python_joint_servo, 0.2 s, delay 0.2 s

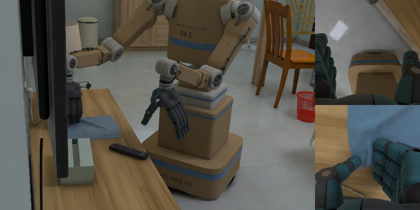R joints 49 28 55 25 -95 -55, 662 -394 489, 0 -1 -100, 60 80 0, 27, tips 0 -28 180, 43 25 184, 14 25 184, -14 25 184, -43 25 184. L joints 45 -8 81 -4 -116 106, 576 69 534, -5 0 -100, 0 -100 0, 156, tips 0 97 180, 43 -93 183, 14 -93 183, -14 -93 183, -43 -93 183. Torso joints 239. Camera 2082 771 1268, -84 -41 -36, -46 89 6
right.servo_j([0.851, 0.495, 0.961, 0.439, -1.652, -0.962])
right.gripper.move(0.027)
right.move_thumb(0.000, -0.028, 0.180)
right.move_index(0.043, 0.025, 0.184)
right.move_middle(0.014, 0.025, 0.184)
right.move_ring(-0.014, 0.025, 0.184)
right.move_little(-0.043, 0.025, 0.184)
left.servo_j([0.786, -0.144, 1.412, -0.067, -2.024, 1.846])
left.gripper.move(0.156)
left.move_thumb(0.000, 0.097, 0.180)
left.move_index(0.043, -0.093, 0.183)
left.move_middle(0.014, -0.093, 0.183)
left.move_ring(-0.014, -0.093, 0.183)
left.move_little(-0.043, -0.093, 0.183)
torso.move(0.239)

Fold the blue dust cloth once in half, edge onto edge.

right.servo_j([0.852, 0.490, 0.942, 0.435, -1.636, -0.966])
right.gripper.move(0.028)
right.move_thumb(0.000, -0.028, 0.181)
right.move_index(0.043, 0.026, 0.184)
right.move_middle(0.014, 0.026, 0.184)
right.move_ring(-0.014, 0.026, 0.184)
right.move_little(-0.043, 0.026, 0.184)
left.servo_j([0.787, -0.144, 1.410, -0.066, -2.023, 1.846])
